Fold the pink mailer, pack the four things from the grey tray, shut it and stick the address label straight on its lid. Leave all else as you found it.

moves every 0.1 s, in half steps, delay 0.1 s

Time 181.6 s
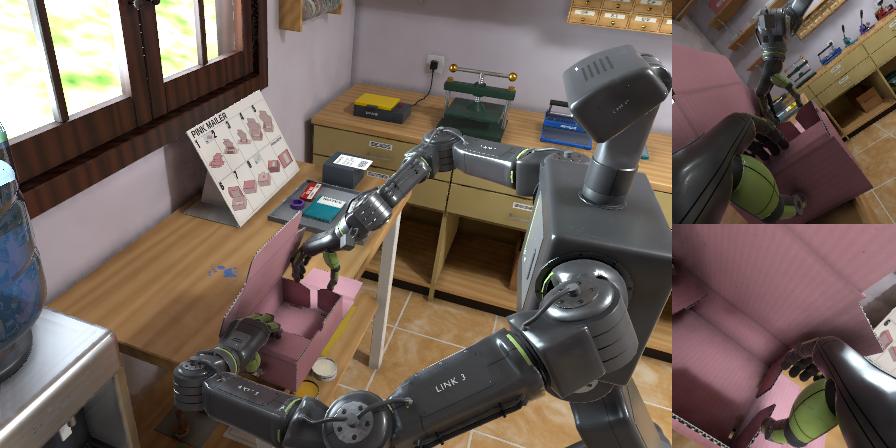C531 R497683494496600496405497531061t515511624i521588625m504586625r488588621l473589609e569623550 L476688443521581554470558425056t515488624i521418625m505418625r487418622l473416610e518646366

Lm499501501
L502502501498500501500i500501501
hold
hold
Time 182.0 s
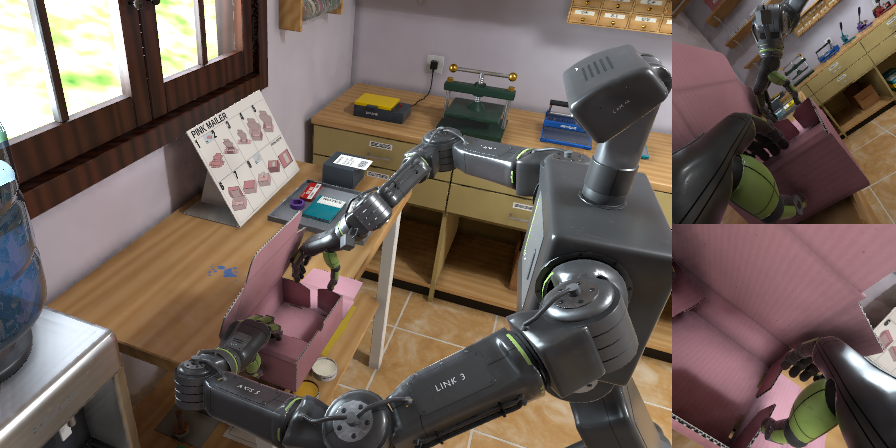C531 R497683494496600496405497531061t515511624i521588625m504586625r488588621l473589609e569623550 L476689443521582553469557424056t515488624i521418626m504418626r487418622l473416610e518646366

L500506500494500502500
L499512498489500505500
L500514500485498506500
L500512500485498506500
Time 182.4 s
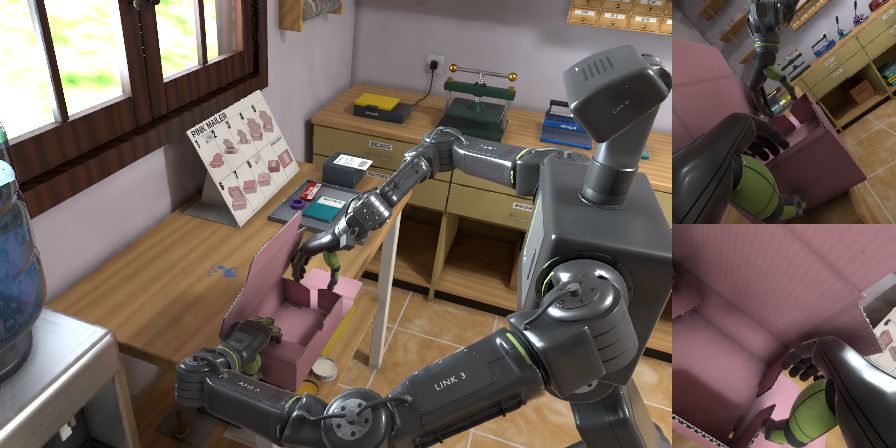C531 R497683494496600496405497531061t515511624i521588625m504586625r488588621l473589609e569623550 L476691443519585549468553421056t515488624i521418626m504418626r487418622l473416610e518645366

L502508499i500501499
hold
L502500499m500501499
hold
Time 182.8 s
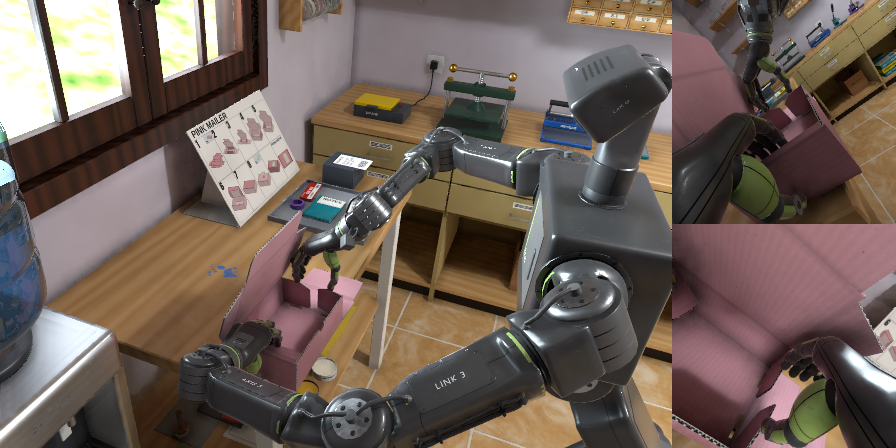C531 R497683494496600496405497531061t515511624i521588625m504586625r488588621l473589609e569623550 L476692443517588545467548418056t515488624i521418625m504418626r487418622l473416610e517645365

L502500499498500501500t500495500r500505500l500503500
L502500499494500502500m501500500
L502500499492500502500t500495500i500500501r500505500l500503499
L502500499489500505500t500499500i500501500r500501500l500503499
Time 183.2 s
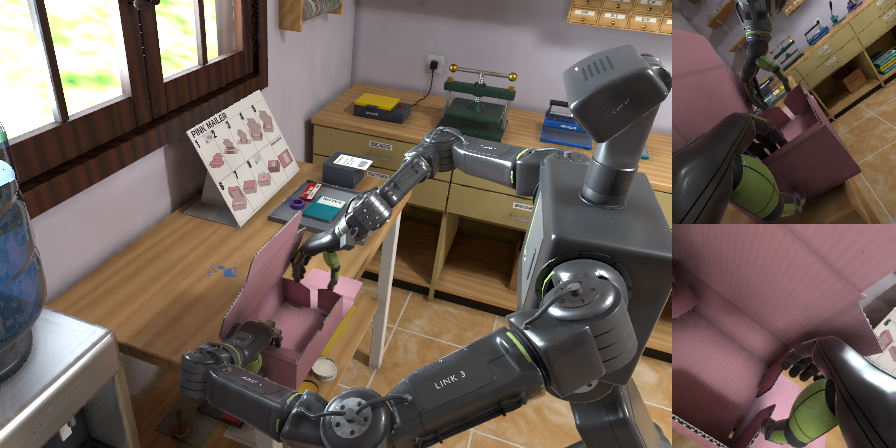C531 R497683494496600496405497531061t515511624i521588625m504586625r488588621l473589609e569623550 L476692443516589543467546417052t515484624i521418625m504418625r487420622l473419610e517644365

L502502499485500506500t500495500i500504500m500502500r500501500
L502502499483500507500t500490499i500507500m500503500r500502500
L502502499483500507500t501488499i500507500m500504500
L502502499485500506500t501489498i500509499m500506500r500502499l500501500
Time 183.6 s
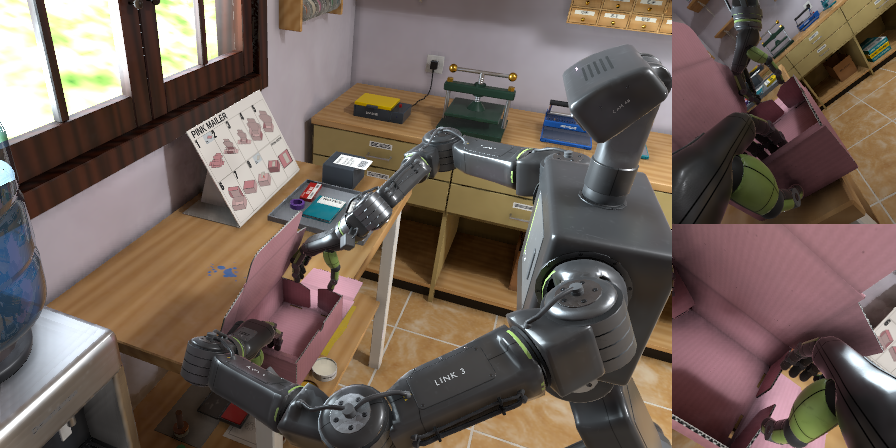C531 R497683494496600496405497531061t515511624i521588625m504586625r488588621l473589609e569623550 L476693442512594533465535413042t515477624i521421625m505420625r487421622l473421609e516642364

L502500501489500505500t500491498i500509499m500506500r500502499l500505500
L502500501494500502500t500494499m500505500l500506500
L502498501t500497500i500504500l500505500
Lt500499500l500503500
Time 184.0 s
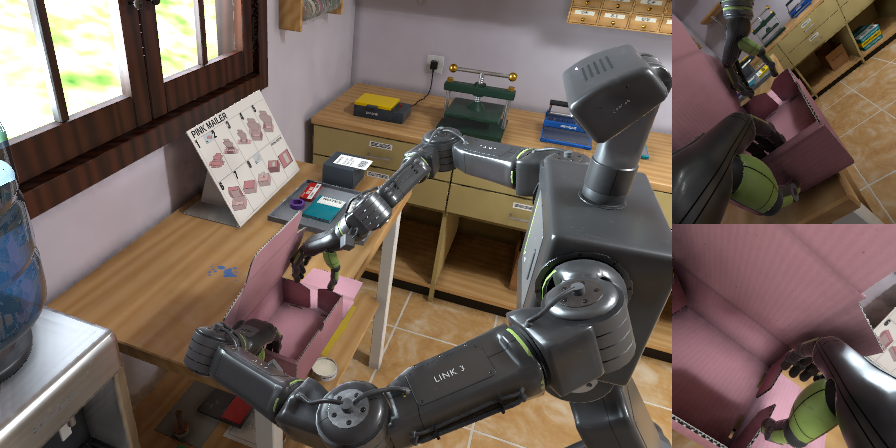C531 R497683494496600496405497531061t515510624i521588625m504586625r488588621l473589609e569623550 L476694442510596526465528411032t515473623i521427625m505426625r487424621l473426609e516640363

Lt500501500i500501500m499500500
Lt500499500
L502498501496500501500t500494499i500503500m500501500
L502498501491500505500t501488497i500506499m500503499r500501500
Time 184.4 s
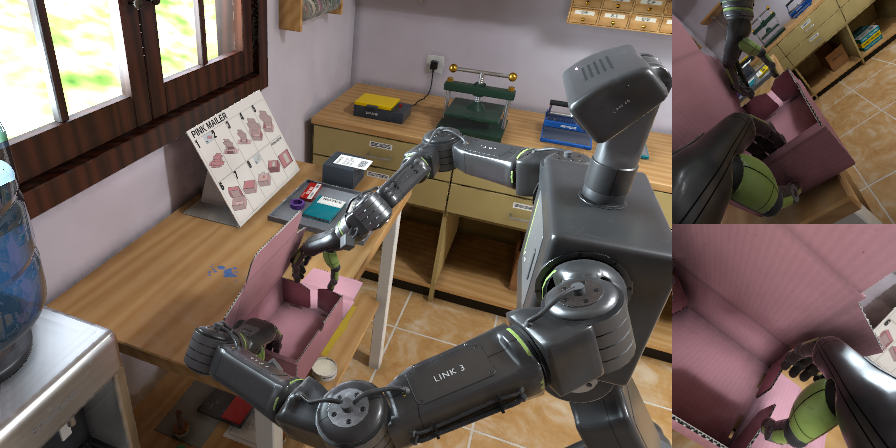C531 R497683494496600496405497531061t515511624i521588625m504586625r488588621l473589609e569623550 L476694442510596526464528411034t515475624i521426625m504426625r487424621l473428609e516640364

L501500502487500506500
L501500504483500507500t501488497i500507498m500504499l500502500
L503498503479500508500i500506499m500504500
L504496505480500510500r500501500l500502500
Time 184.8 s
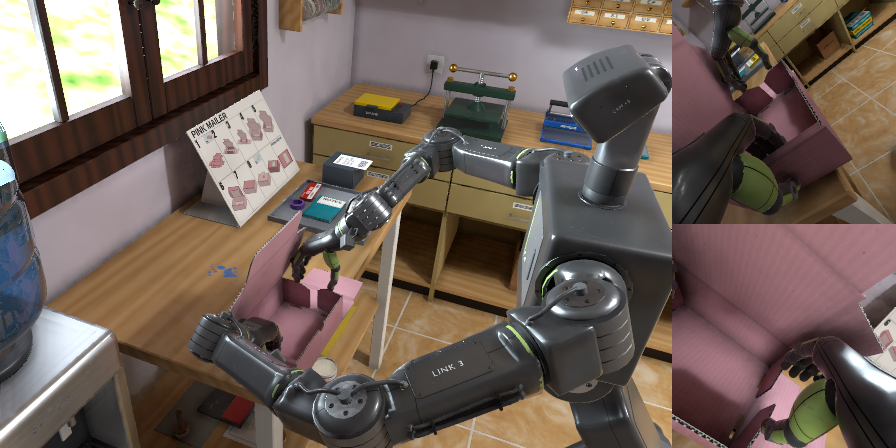C531 R497683494496600496405497531061t515511624i521588625m504586625r488588621l473589609e569623550 L476694441506599515464516408026t516470623i521431624m504429624r487424621l473430609e515637364

L504498505483500507500m500502500l500502500
L503498503489500505500t500493499m500502500l500502500
L502498501495500504500t500495499i500501500m500501500l500502500
Lt500498500i500499501m500499501
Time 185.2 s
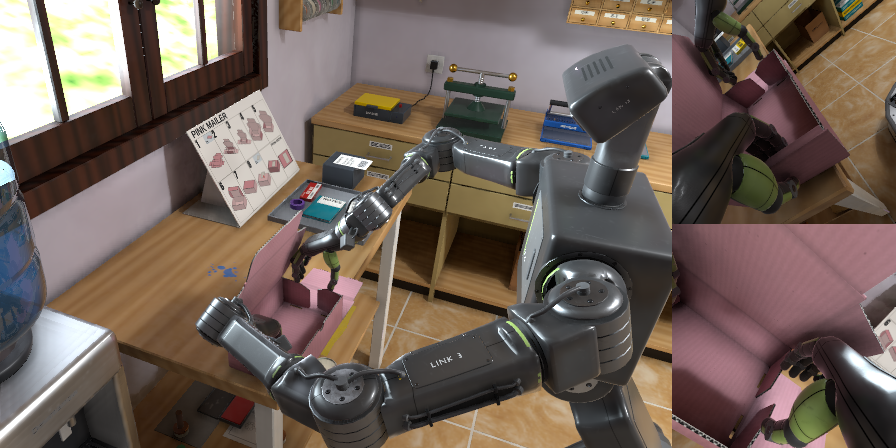C531 R497683494496600496405497531061t515511624i521588625m504586625r488588621l473589609e569623550 L476694441501600505463505407022t515469623i521433624m504432624r487425621l472432609e513634365

Lt500499500i500498501m500499500
Lt500501500
Li500501500m500501500l500502500
Lr500499501
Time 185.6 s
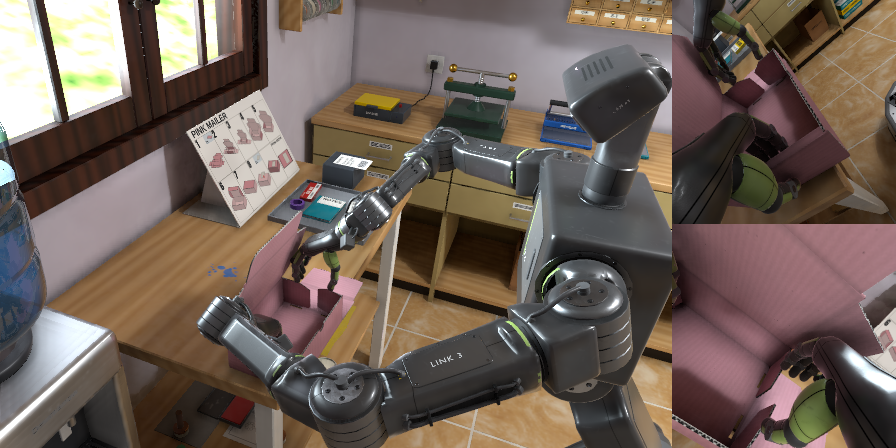C531 R497683494496600496405497531061t515511624i521588625m504586625r488588621l473589609e569623550 L476694441501600505463504407026t515471624i521431625m504430625r487425621l472433609e513633365

Li500501500
Lt500496500i500501500
Lt501490498i500504499m500502499r500502500
L501502498t501485496i499507499m500504499
L501502496t501484495i499507498r500503499
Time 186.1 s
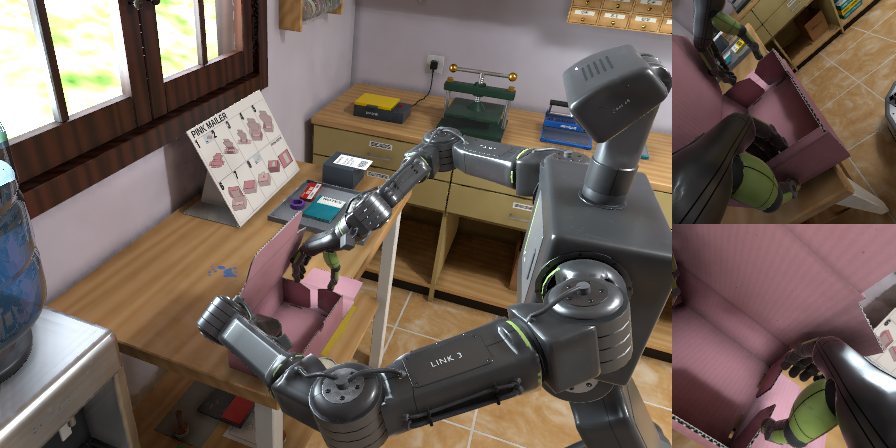C531 R497683494496600496405497531061t515510624i521588625m504586625r488588621l473589609e569623550 L476694441501600504463504407023t515470624i521432625m504431625r487425622l472435609e513633365

L501502496i500507499m500504499r500503499
L499502498m500504499l500501500
L500502500t502491497i500505499
Lt501492498i499505499m500503500r500501500l500502500
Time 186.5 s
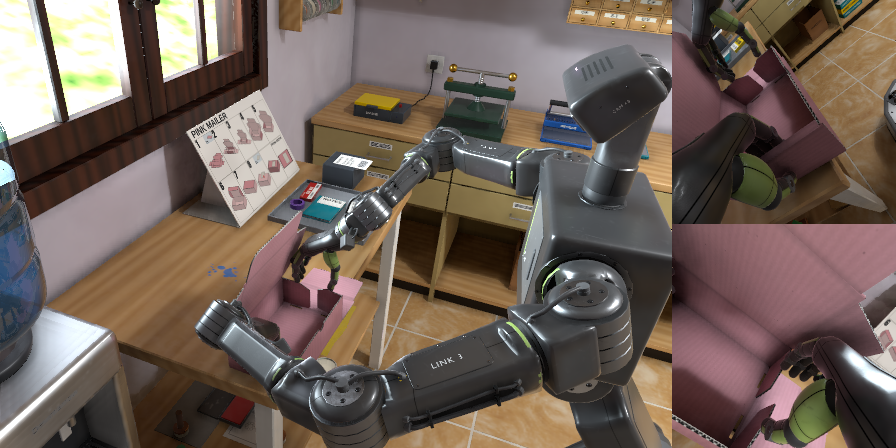C531 R497683494496600496405497531061t515511624i521588625m504586625r488588621l473589609e569623550 L475695440501600504463504407011t515462622i521437625m504436624r487428621l472435609e513634365

L501500502
Lt501492498i500504499m500502499
Lt501492498i500505499m500503499r500501500l500502500
L503500503
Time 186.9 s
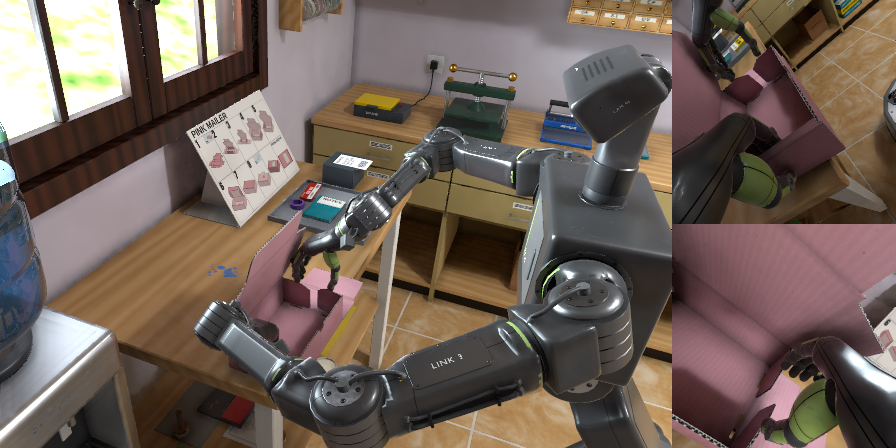C531 R497683494496600496405497531061t515511624i521588625m504586625r488588621l473589609e569623550 L475695439501600504463504407008t516461622i521439624m504438624r487429621l472437609e513634365

Lt501492498
Li500504499m500502500r500501500l500501500
L503502503
L503504503t501491497m500503499l500501500
L503508503i500505499l500502500
L505510503
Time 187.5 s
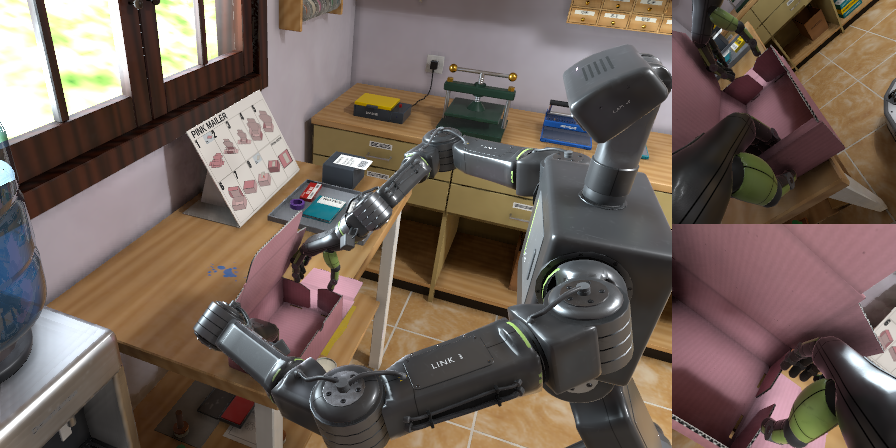C531 R497683494496600496405497531061t515511624i521588625m504586625r488588621l473589609e569623550 L475695439500600504463504407006t516460622i521440624m504440624r488431621l472439609e513634365

Li500504499l501500500
Ll501500500
L505510503498500499500
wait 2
L505504503t500496499i500502500m500501500
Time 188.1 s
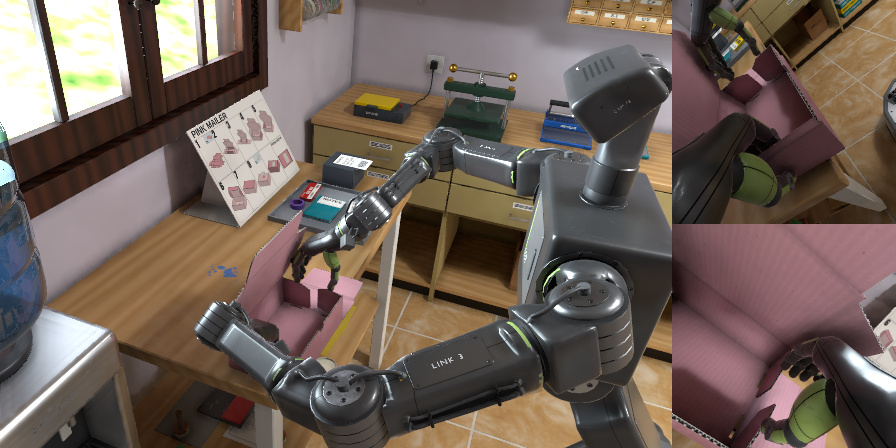C531 R497683494496600496405497531061t515511624i521588625m504586625r488588621l473589609e569623550 L475696440501600504463504407005t515461622i521441625m504440623r488431621l473439609e513634365

L506498505t500501500i500499500m500499500
L506496507t500502500i500498500m500497500r500497500l500497500
L506496507t500503500i500495500m500495500r500495500l500495500
L506496505t500508500i500492500m500491500r500493500l500491500
Lt501510501i500491500m500490501r500497500l500491500
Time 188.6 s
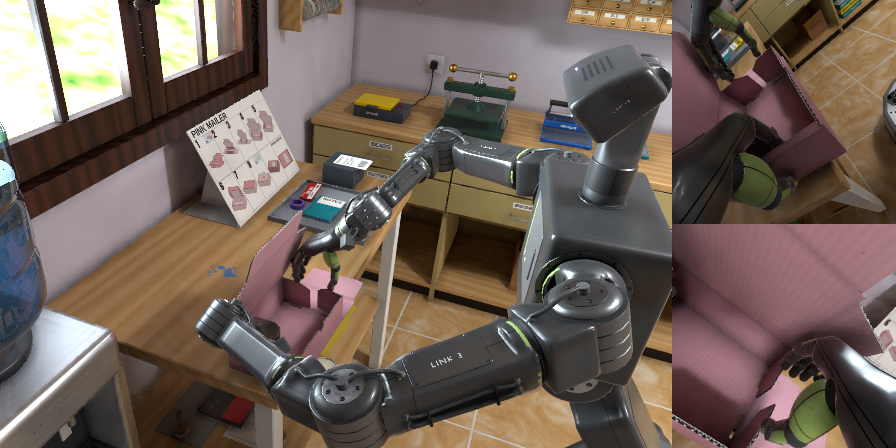C531 R497683494496600496405497531061t516510624i521588625m504586625r488588621l473589609e569623550 L475695440501600504463504407014t515466623i521437625m504437624r488428621l473437609e513634365

Lt501511501i500492500r500502501
Lt500506501m500498501r500505501
Lt500502500
Lt500499500r500502500
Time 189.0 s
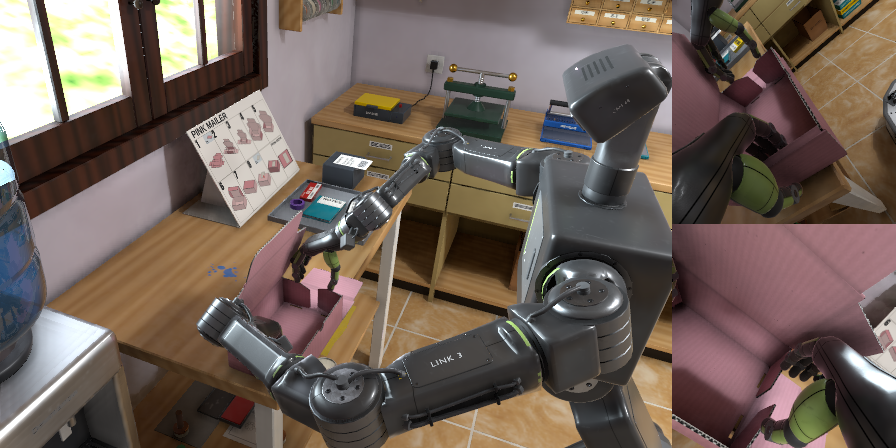C531 R497683494496600496405497531061t516510624i521588625m504586625r488588621l473589609e569623550 L476695441501600504463504407036t515477624i521427625m504427625r487427622l473428609e513634365

Li500502500m501501501
L499500498i500503500
hold
L501498498m500501500
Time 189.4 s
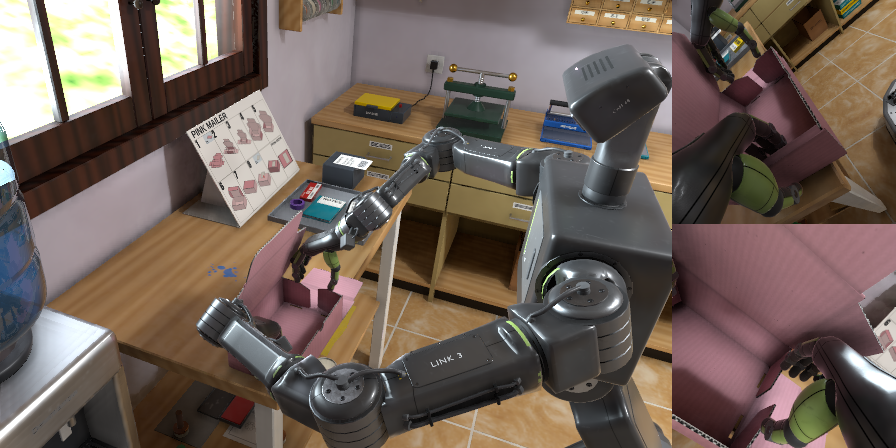C531 R497683494496600496405497531061t516510624i521588625m504586625r488588621l473589609e569623550 L475695441501600504463504407034t515476624i521428625m504428626r487429622l473428609e513634365

L501498498i500502500m500501500
hold
Lt500496500i499500500m500502499r500505500l500505500
L498500501i500499500m500501499r500506500
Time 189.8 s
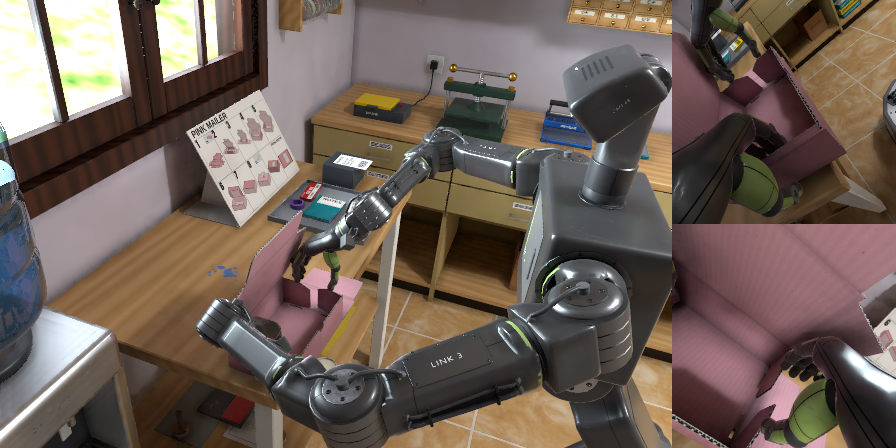C531 R497683494496600496405497531061t516510624i521588625m504586625r488588621l473589609e569623550 L475695440501600504463504407033t515476624i521429625m504428626r487429622l473428609e513634365

L497502503t500496500r500501500l500505500
L493502504t500496500l500505500
L490502503l500505500
L492502500t499497500l500505500
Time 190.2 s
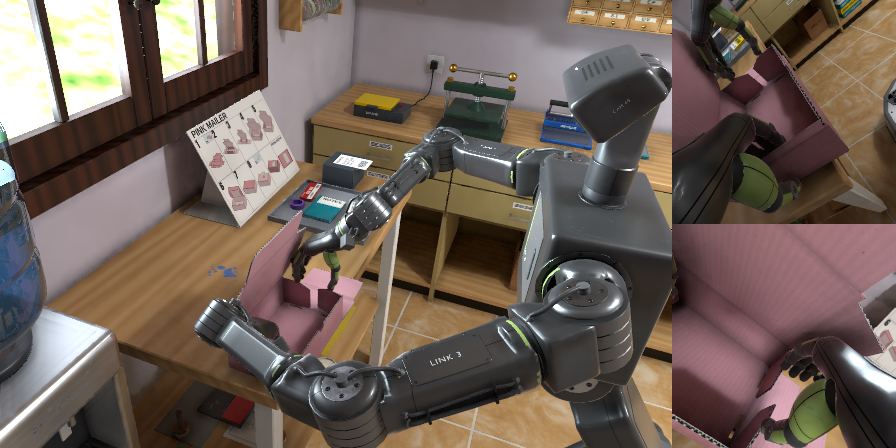C531 R497683494496600496405497531061t516510624i521588625m504586625r488588621l473589609e569623550 L474696441501600504463504407028t516471624i521428625m504429625r487430622l473435609e513634366

L493502498t499497500l499499500
L497500497500500500500t500497500
L498500494t500497500
Lt500497500
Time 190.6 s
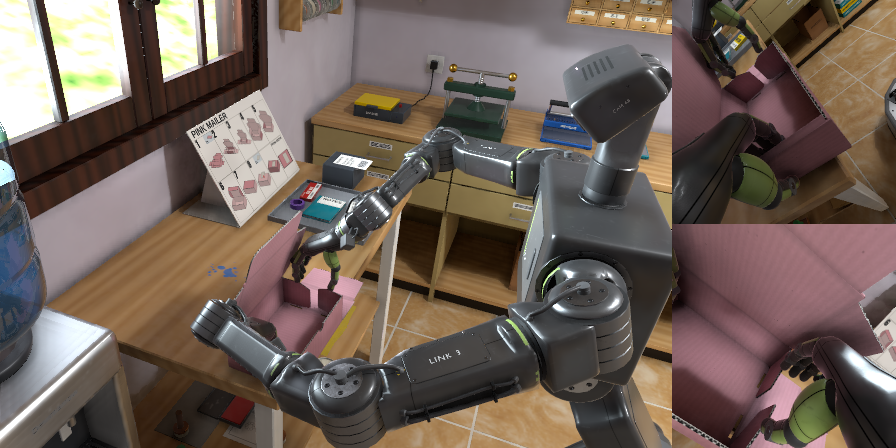C531 R497683494496600496405497531061t516510624i521588625m504586625r488588621l473589609e569623550 L473696441501600504463504407025t515467624i521428625m504429625r487430622l473434609e513634368

Lt500497500
Lt500497500
Lt500497500
Lt500497500
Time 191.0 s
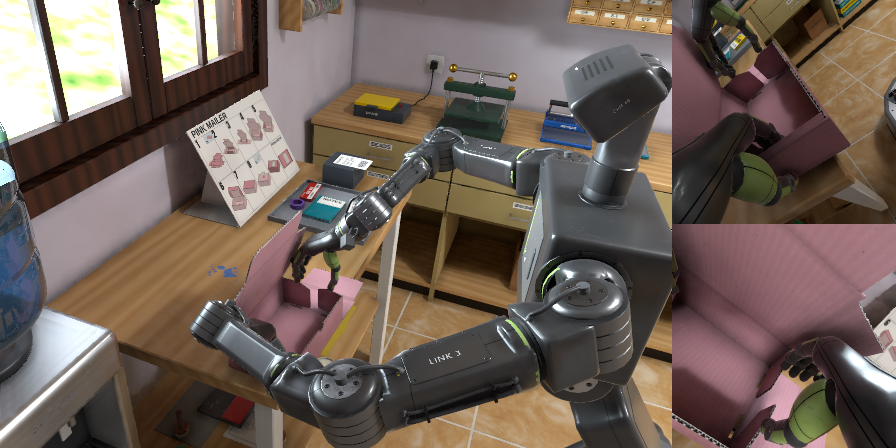C531 R497683494496600496405497531061t516510624i521588625m504586625r488588621l473589609e569623550 L473696441501600504463504407021t515464624i521428625m504429625r487430622l473433609e513634367

Lt500496499i500503500m500501500r500502499l500498500
Lt501490496i500507499m500503500r500503499
Lt502483493i499510498m500505499
Lt502484493r500503499
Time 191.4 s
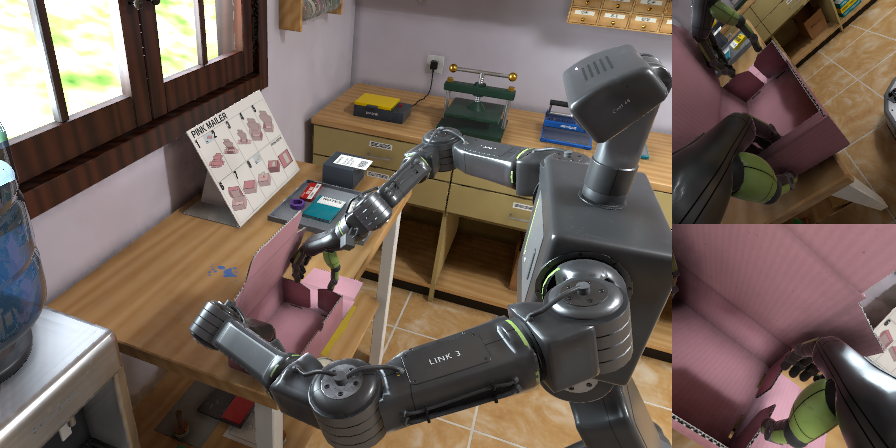C531 R497683494496600496405497531061t516510624i521588625m504586625r488588621l473589609e569623550 L473696440501600504463504407015t515461623i521431625m504430625r487431621l473432609e513634367

Lt502485494i500507498m500504499l500501500
hold
L504496507
Lt501489496
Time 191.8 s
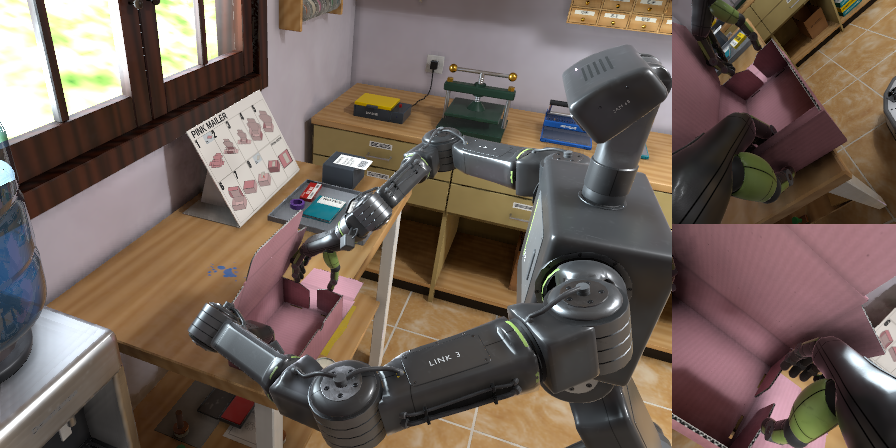C531 R497683494496600496405497531061t515510624i521588625m504586625r488588621l473589609e569623550 L472697439501600504463504407006t515456622i521436624m504435624r487433621l473432609e513634367

Li499504499m500501500
hold
Lt502488495i500505499m500502499
hold
R507512502
R506496500 L505496503
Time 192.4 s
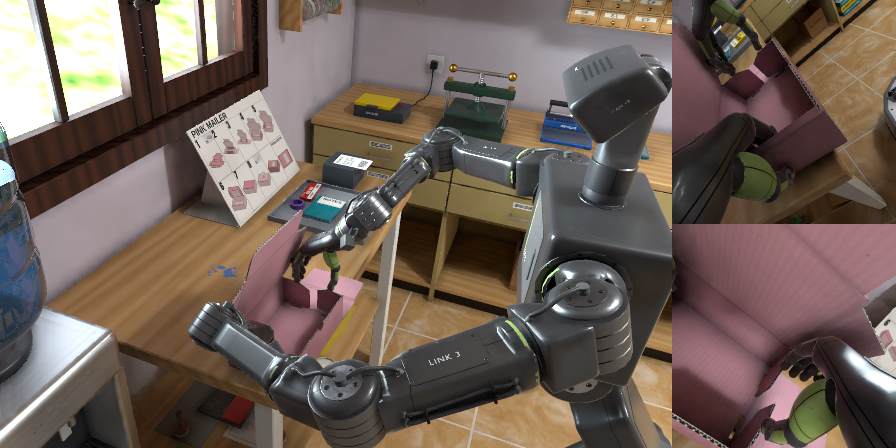C531 R497683494496600496405497531061t515510624i521588625m504586625r488588621l473589609e569623550 L472697439501600504463504407006t515456622i521436624m504435624r487433621l473432609e513634367

R503474497502500501500 L502496501
R505462480505500509500 L501496498t501490496m500503499
R511464457508500514500t500499500m500501500 Li499507498
R520476425511498518500t500499500e455500461
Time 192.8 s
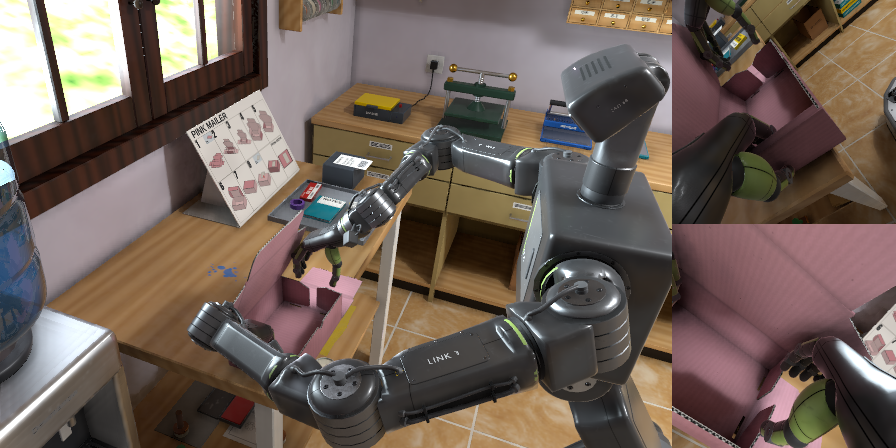C531 R498678492492600498405493531063t515508624i521586625m504586625r488588621l473589609e568622550 L472696440501600504463504407005t515455622i521435624m504434624r487433621l473432609e513634367

R525484401514498519500 L502498499
R524490395513500517500
R517494399513500515500
R510502405511500516500e442516407
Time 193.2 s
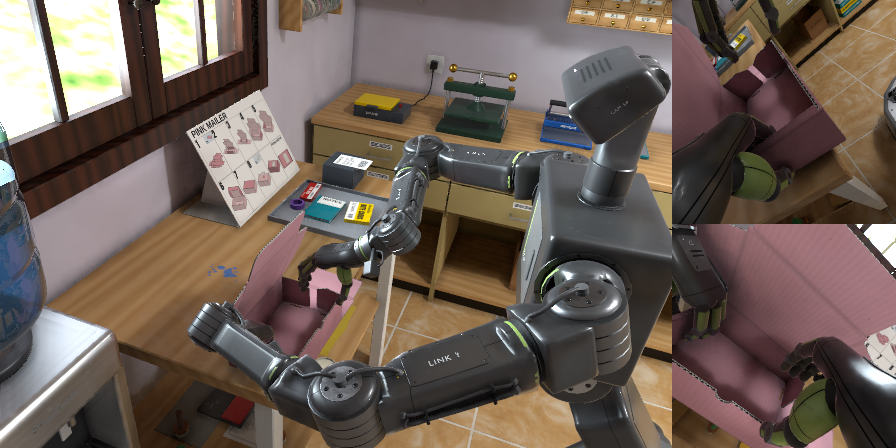C531 R502675472479598507407478529064t515507624i521586625m504587625r488588621l473589609e556624538 L472696439501600504463504407005t515455622i521435624m504434624r487433621l473432609e513634367

R504510407511502516500
R499516409511502516500
R492520409511502516500e465526394 Lt501491497m500504499
R482520416508500512500
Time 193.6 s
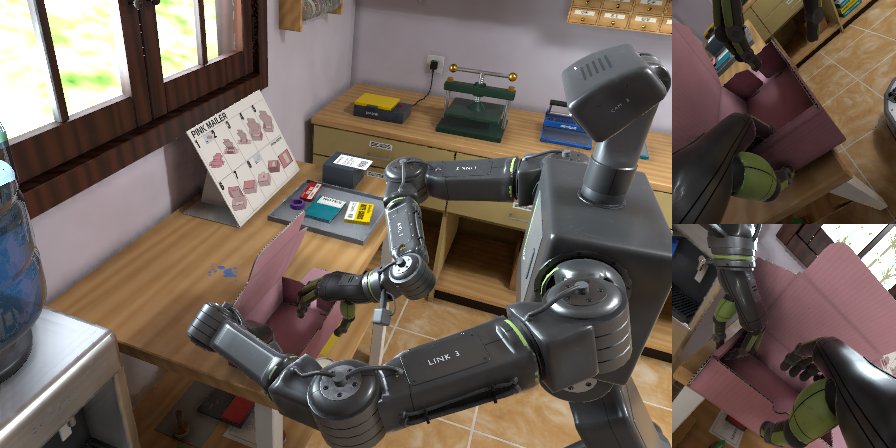C531 R501678450467593517411463528064t515507624i521586625m504587625r488588621l473589609e543630510 L472697439501600504463504407005t515455622i521435624m504434624r487433621l473432609e513634367

R473516422507500510500e492536415
R469512444e503544439
R471508465e508538462
R481504485 Lm500505498
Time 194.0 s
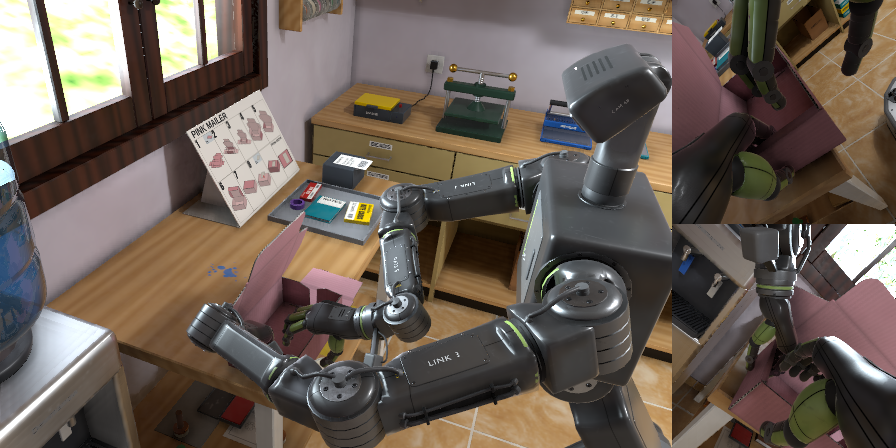C531 R495681437463591520413459527064t515507624i521586625m504587625r488588621l473589609e542636498 L472697439501600504463504407005t515455622i521435624m504435624r487433621l473432609e513634367

hold
hold
hold
hold
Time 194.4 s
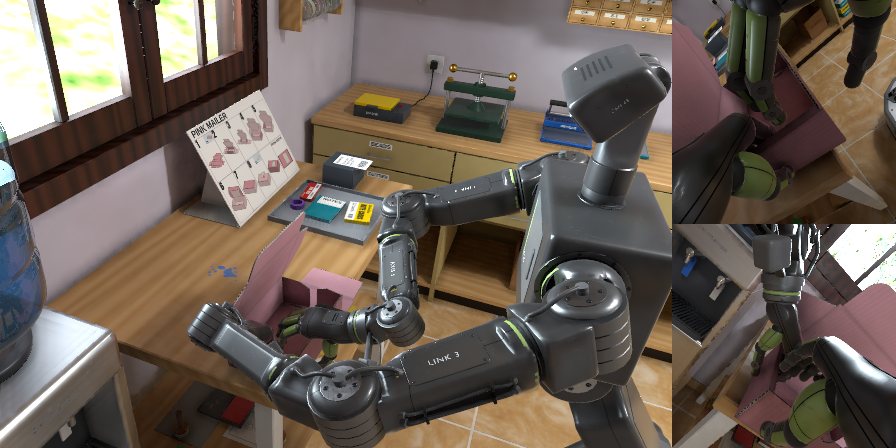C531 R493682436463591520413459527064t515507624i521586625m504587625r488588621l473589609e543638495 L472696439501600504463504407005t515455622i521435624m504435624r487433621l473432609e513634367

hold
L504496501
hold
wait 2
R503506503e506514500
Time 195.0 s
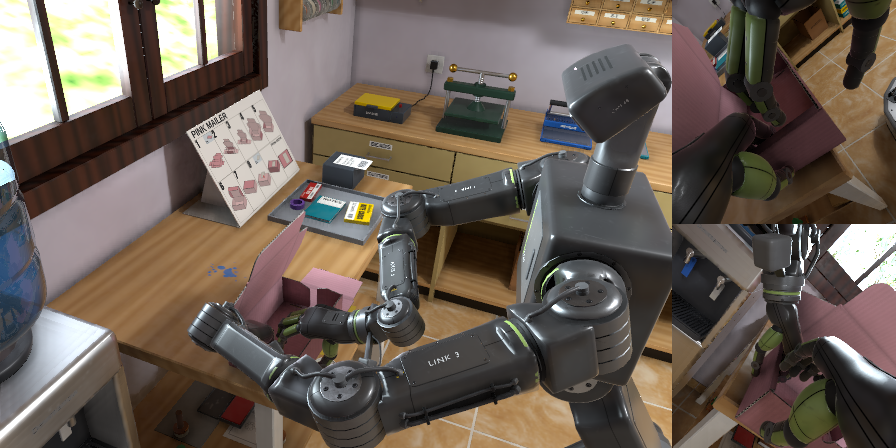C531 R493682436463591520413459527064t515507624i521586625m504587625r488588621l473589609e543638495 L472696439501600504463504407005t515455622i521435624m504435624r487433621l473432609e513634367

R501512504
R501514504e511524501
R502514501
R504514501e510524499
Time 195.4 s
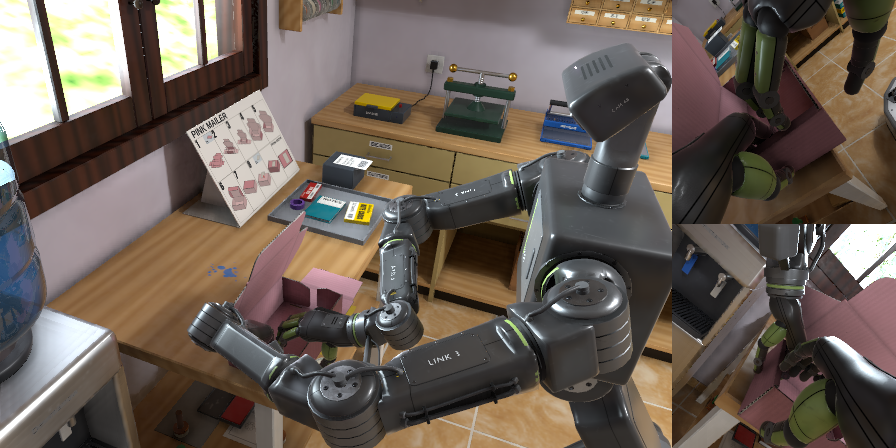C531 R493685436463591520413459527064t515507624i521586625m504587625r488588621l473589609e545641496 L472696439501600504463504407005t515455622i521435624m504435624r487433621l473432609e513634367

R504514501
R503516503i500499500e512524499 Lt501492497m500506497
R503518503
hold
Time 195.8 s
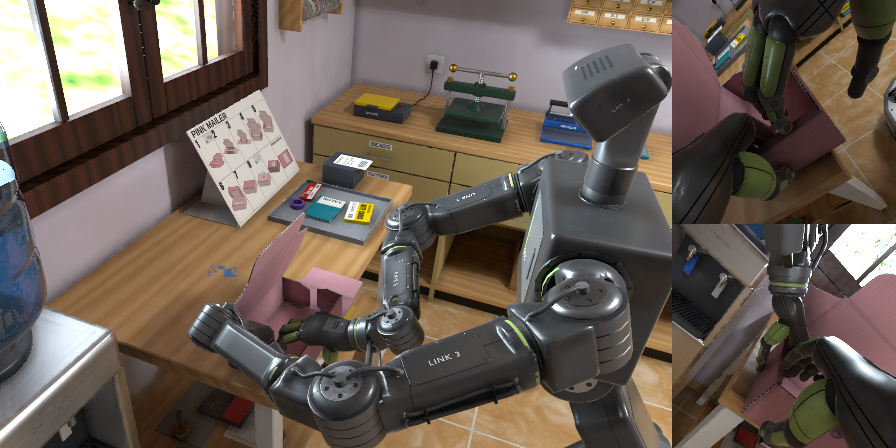C531 R493686436461590519414457527066t515507624i520590625m504587625r488588621l473589609e547646496 L472697439501600504463504407006t514456623i520436624m504435624r487433621l473432609e513634367

Ri501495501 Lt502491496
Ri501494501 Lt502490496
Ri501493501
Ri501492501
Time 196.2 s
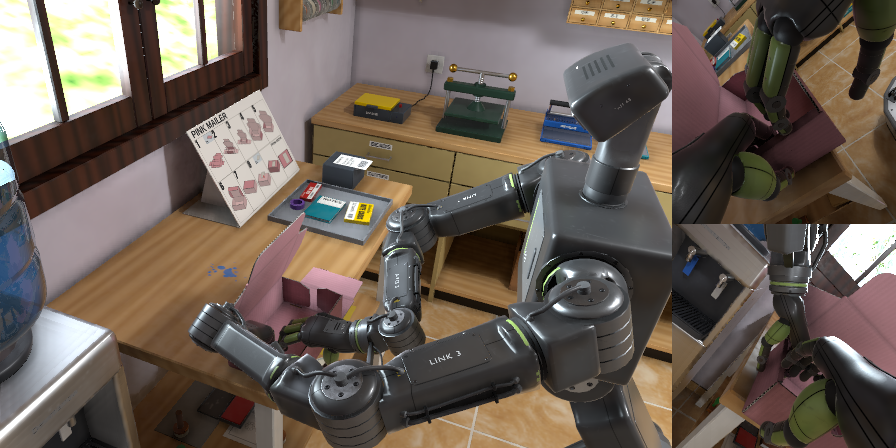C531 R493687436460590520414456526067t515507624i521591625m504587625r488588621l473589609e547647495 L472697439501600504463504407005t514456623i520436624m504435623r487433621l473432609e513634367

Ri501491501
Ri501490501 Lt502492497i500506499
Lt502495498i501504499m500503499
Ri501489501 Lt502496499i501503500m500502500
L502494501t501497499i500502499m500501500r500499501
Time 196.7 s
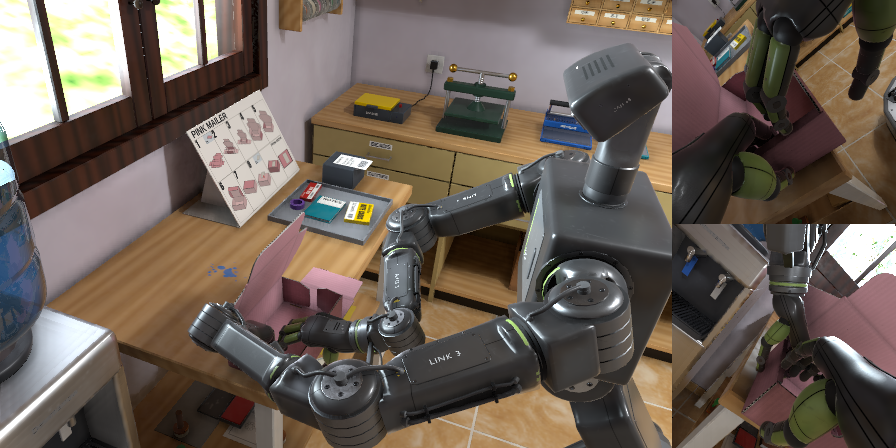C531 R493686436460590520414456526066t515507624i521590625m504587625r488588621l473589609e547647495 L472697440501600504463504407006t514456623i521436625m504435623r487433621l473432609e513634367

Ri501489501 Li500501500
Ri501488501 Lt501497499
Lr500501500
Lt501498500
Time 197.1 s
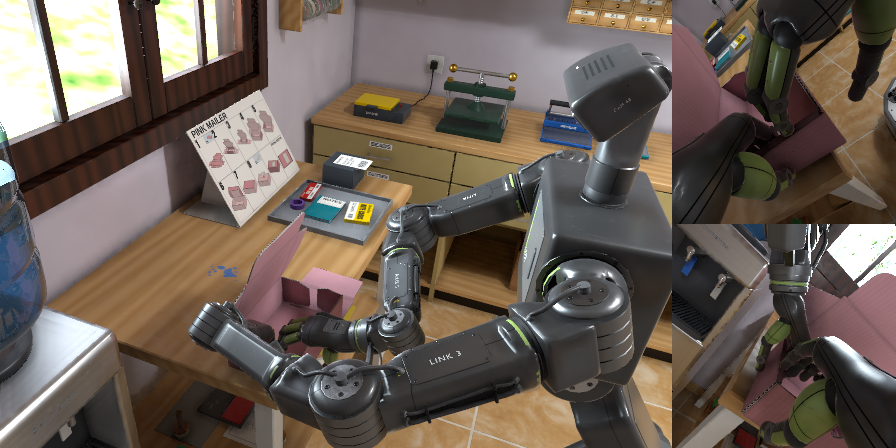C531 R493687436460590520414456527066t515507624i521589626m504587625r488588621l473589609e547647495 L472696440501600504463504407007t514457623i521435625m504435624r487432622l473432609e513634367

R503514503i501488500 Lm500501500
Ri501488500
R503516503i500487500e509516502 Lr500501500
R503520503 Lt501497499
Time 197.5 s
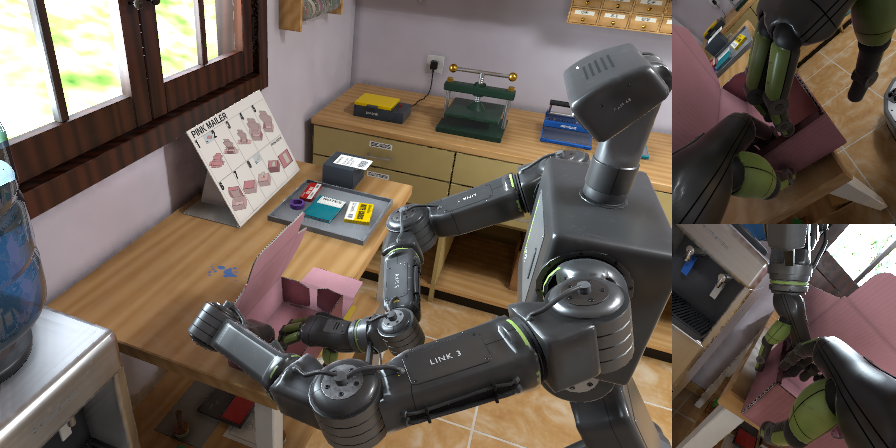C531 R493687436460590520414456527065t515507624i521588626m504587625r488588621l473589609e547647495 L472696440501600504463504407008t515458624i521435625m504435624r487433622l473432609e513634367

R503524503e513524500
R504528505
Ri501486500
hold
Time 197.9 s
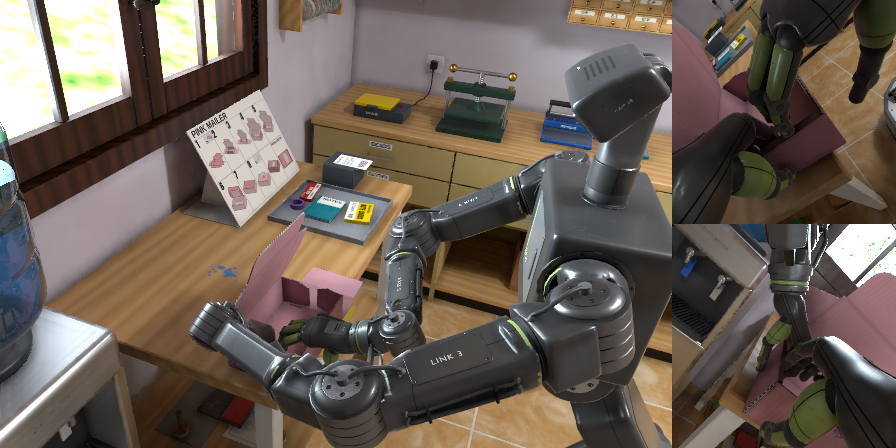C531 R493687436459589520415455527066t515507624i520590625m504587625r488588621l473589609e549650495 L473696439501600504463504407008t515457624i521435625m504435624r487434622l473432609e513634367

Ri501484500
Ri502483500
hold
Ri501483499
Rt500504500i501486500m500496500r500496500l500498500e509514502
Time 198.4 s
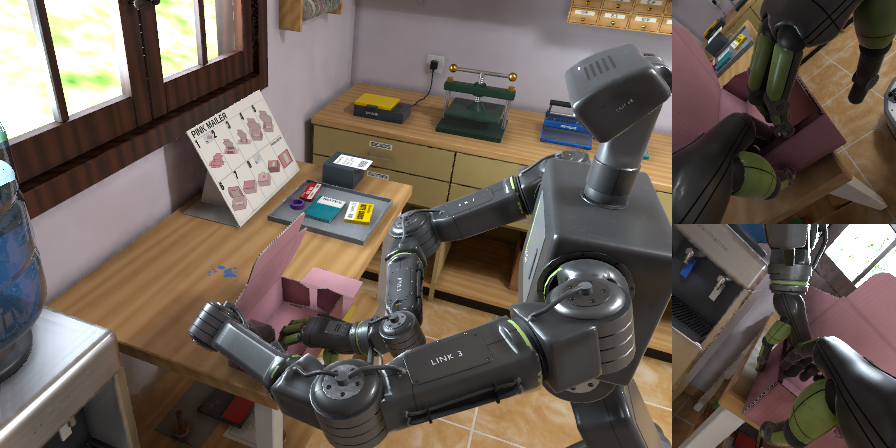C531 R493687436458589520415454527066t515507624i521589625m504587625r488588621l473589609e549650495 L473696439501600504463504407008t515457624i521435625m504435624r487434622l473432609e513634367

R505508503500500492500t500505500i500491500m500495500r500495500l500496500
R509488502500500494500t500504500i500492501l500496500e511516501
R510466507499496498500i500493501r500498500
R516452518498492501500t500501500i500499500
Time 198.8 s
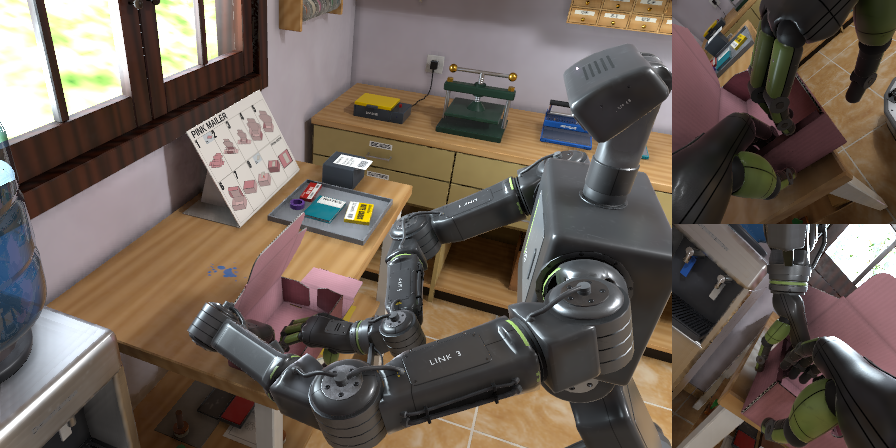C531 R493686436459589520415455526058t515511624i521586625m504583625r488583621l473585609e550652495 L472696440501600504463504407007t515457624i521435625m504435624r487434622l473432609e513634367

R522450546496486499500i500499500
R529460577493482498500 Lr500501500
R528470598493482496500e533480628
R528482602493480496500
